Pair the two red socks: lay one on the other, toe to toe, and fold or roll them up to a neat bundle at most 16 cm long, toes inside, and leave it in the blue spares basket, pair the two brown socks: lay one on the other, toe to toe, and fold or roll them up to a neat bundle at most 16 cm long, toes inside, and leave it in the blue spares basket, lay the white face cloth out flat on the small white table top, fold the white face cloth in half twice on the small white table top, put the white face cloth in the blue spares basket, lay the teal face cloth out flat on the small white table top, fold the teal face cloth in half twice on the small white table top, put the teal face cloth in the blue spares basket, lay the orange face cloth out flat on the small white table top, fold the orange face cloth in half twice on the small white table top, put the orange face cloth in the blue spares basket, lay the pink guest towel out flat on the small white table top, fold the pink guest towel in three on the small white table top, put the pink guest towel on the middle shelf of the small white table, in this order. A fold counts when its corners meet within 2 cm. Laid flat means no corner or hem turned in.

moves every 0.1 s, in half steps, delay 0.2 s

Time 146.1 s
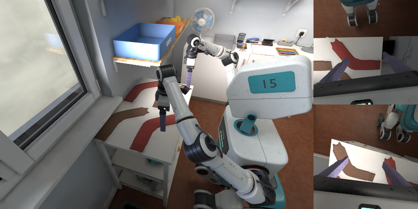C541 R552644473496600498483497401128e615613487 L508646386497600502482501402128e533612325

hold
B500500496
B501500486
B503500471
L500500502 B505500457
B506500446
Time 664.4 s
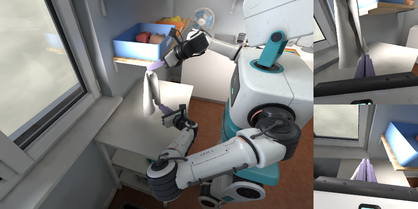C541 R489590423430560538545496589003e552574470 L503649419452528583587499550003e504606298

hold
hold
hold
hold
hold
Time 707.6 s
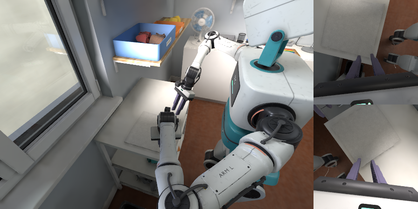C541 R523669427470595489455496589037e584587499 L507671369497597522600501510039e511596276

R471490509500522502500 L472492515504468502500
R471492507500522502500 L472494515504466502500
R473496507500522502500 L474496515504466502500
R473496507500522502500 L473496511504466502503
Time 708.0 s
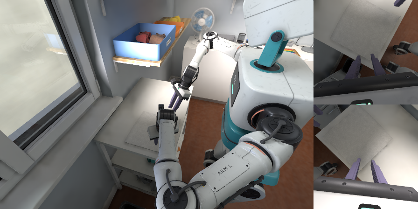C541 R517666429467594494471496596040e581587498 L501669373490597524594501534039e509595278

R473494509500522502500 L472496513504466502500
R473494509500522504503e483496490 L472498515504468502504
R473498509500522502500 L472500517504468502500
R473500511500522502500 L472500517504466502505
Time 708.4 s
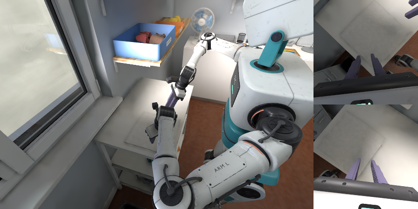C541 R511665431465594500490496599040e576587495 L494668376482596523580501560039e507597283

R471500511500522502500 L470498515504466504500
R471498511500520502504 L468498515502466504500
R467498509500520502500 L468498515502466502500
R467500509502522502500 L470498515502468502500
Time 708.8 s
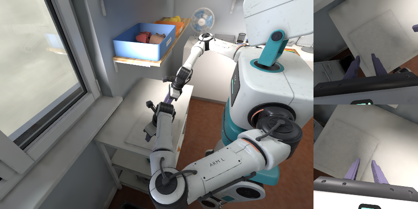C541 R505665434464593505505496600044e573587493 L488668380475595520564501577044e506598287

R473500507502518502500 L475498511502474504500
R479498506500512502500 L483500508502482502500
R490498503 L491500505500490502500
hold
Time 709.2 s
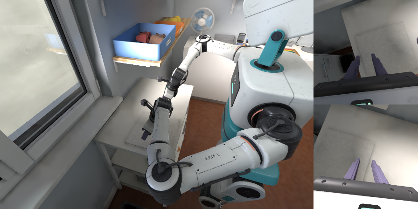C541 R499665436464593511519496598044e569588490 L482668383470594515546501589044e503599294

hold
R500500500
R496500502 L498500502
R477502510500504500500 L479504508e497496510
R458508516500508500503 L458508518500496500500e494498519
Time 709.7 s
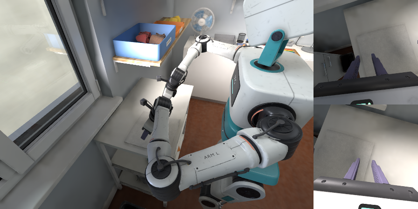C541 R498665436464593511520496598044e568588489 L481668383469594514543501590044e503600296

R442518520500510498500e473504475 L431516523500494500500e493504529
R431528521500514498500 L415524525500494500500e492506541
R427534522500516500500 L413530527502492500500
R431542525498516500496 L419534526502490500500
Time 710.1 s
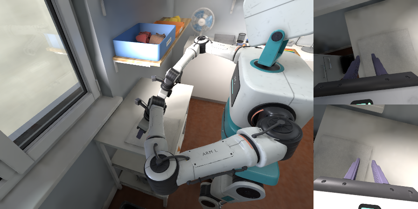C541 R490667439466593513525496597044e565589486 L472670386468594513541501591044e502600300

R435552525500516500500 L429546525500490502500
R441558524500516500500 L439558522500490502500
R456552515500512502500 L456556513502492502500
R473540509500508502500 L471542507502496502500
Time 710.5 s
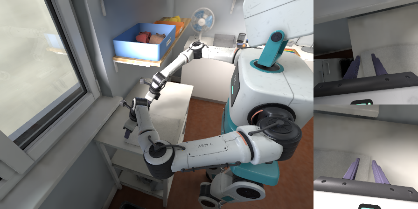C541 R474676445469594516537496593043e557595478 L454678392468594511535501594044e501603312

R487522505502504502500 L488522503500498502500
L496508502
L500502500
hold
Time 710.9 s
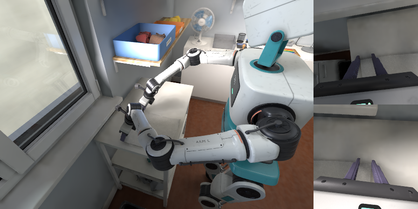C541 R468685447470593519543496590043e553601471 L447687394468594509531501595044e502608319

hold
hold
R502504498 L504504502
R507510493 L508510505
R509514493 L510514505
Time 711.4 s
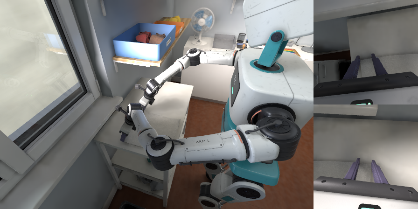C541 R468685447469593519543496590043e553601471 L447687394467594509531501595044e502608319

R505512494 L504512502
R502512498 L500510502
R502510500 L500510502500500500497
R502512500 L500510500
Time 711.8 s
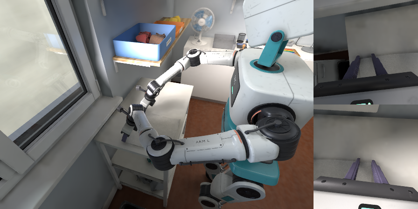C541 R469687446469593519543496590042e553602471 L449690395467594509531501595044e503609319

hold
R502512500 L500512498500500498496
L500512498
R502512500500500498493 L500512498500500500496
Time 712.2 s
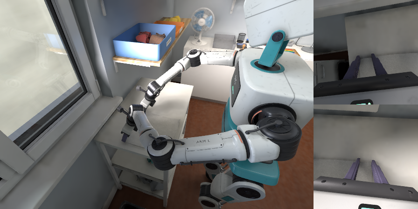C541 R469687446468593519543496590042e553602471 L449690396467594510531501595041e503610320

hold
hold
L500512496498498498500
hold
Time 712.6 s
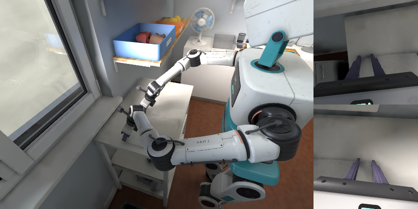C541 R469687446468593519543496590042e553602471 L449690396466594511531500595036e503610319

hold
R502512500500500498493 L500514498498500498494
R500512498 L502514500
R500512498500500498494 L502512502498500500490
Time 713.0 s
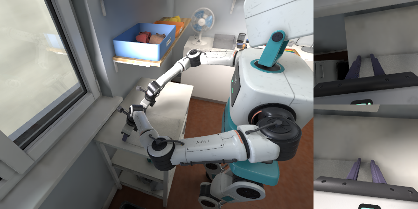C541 R469687446468593519543497590029e553603471 L449690396467594511530500595036e503610319

R498512496 L502512504498500500490
R498512496500502498494 L502512502498500498490
R499512494 L502514502
R500512496500500498493 L502514500498498500495
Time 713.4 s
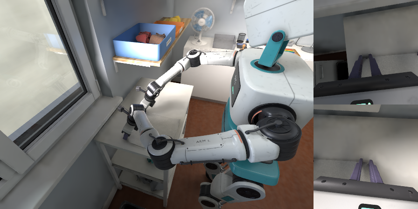C541 R468688445468593519543497590024e553603470 L449690397466594511531500595024e503610320

R499512494 L502512502
R498512496500500498496 L502512502498500498496
R499512494 L504514504
R500512496500500498497 L504514504498500498497
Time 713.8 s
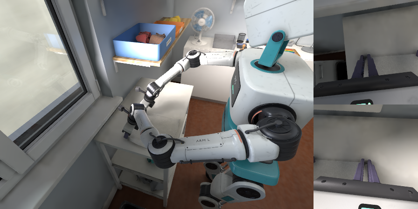C541 R468688444468593519544497590012e552603469 L450690398466594510530500595013e503610321

R498512496 L504512504
R500512498 L502512502
R500512496 L502512502
hold
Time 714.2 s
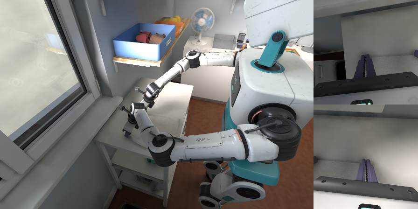C541 R467687442468593519543497590005e552603468 L450690399467594510531500595005e503610323

R500512498500500498509 L500512500498500500509
hold
hold
L500512498500500498500
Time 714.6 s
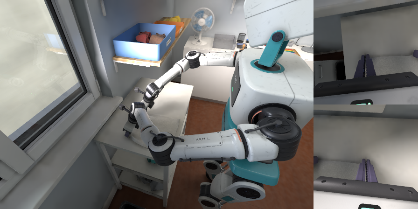C541 R467687442469593519544496590005e551603467 L450690400466594510531501595005e503610323

hold
hold
R502512498500500498490 L500514498498500498490
hold
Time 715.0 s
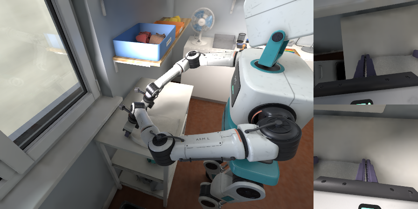C541 R467687442469593519544496590005e551603467 L450690400467594510531501595006e503610323

hold
L500512498500500500500
hold
hold
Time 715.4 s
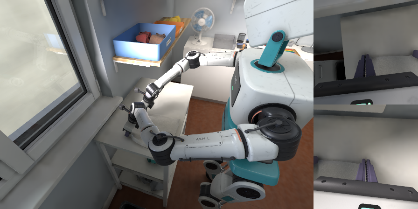C541 R467687442469593519544496590004e551603467 L450690400467594510531501595004e503610323

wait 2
R506496499498494500500 L506496497498502498500
R512476497500486500500 L515476494498504498500
R521452496502484502500 L521452488500506500500
R529438493502484502500 L530438485500508502500
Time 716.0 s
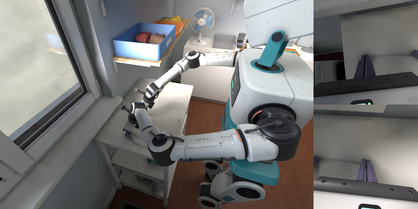C541 R467687441468593518542497591004e552603468 L451690400467594510531501595004e503610323

R535440492500488502500 L536438484500506502500
R541450490500492500500 L540444484
R550456487 L546452483500502500500
R556460486500498498500 L550458479
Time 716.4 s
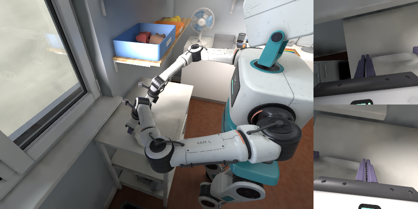C541 R473675440464592515532497595004e556596477 L457678397466593512536501593004e501604314

R560466484e518476522 L555464476
R562476481e514476518 L561470476500500502500
R567482479502500500500 L565478473e503490472
R571486477 L569488471e503490474
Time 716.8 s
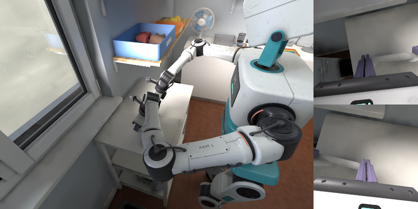C541 R485666436463592514529498596004e561590483 L469668393466593513537500593004e501600307

R569494477502500500500 L567498471498500502500
R567508479 L565510473500500504500
R562518481502500500500 L563518473
R562526481 L561526472500498502500
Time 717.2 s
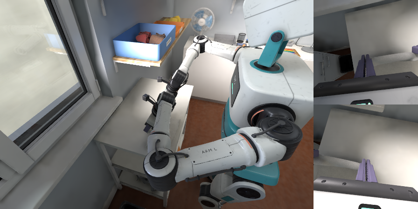C541 R499663430462591514529497596004e564588486 L484665388464592514537500593004e502599300

R562530483502500500500 L559534476500498504500
R558534484502500500500 L557540478
R552544485 L550548481498500502500
R548550487502500500500 L544550485500500502500
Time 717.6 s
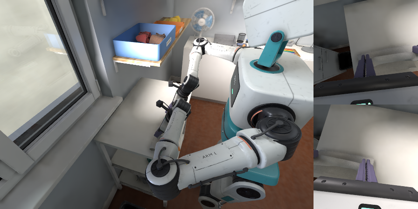C541 R513667425461591515530497595004e564592486 L497670382462591515537500593004e503604297

R537546492e497526494 L533542489
R525536497 L523532492
R512522497502498500500 L511518495
L502508496
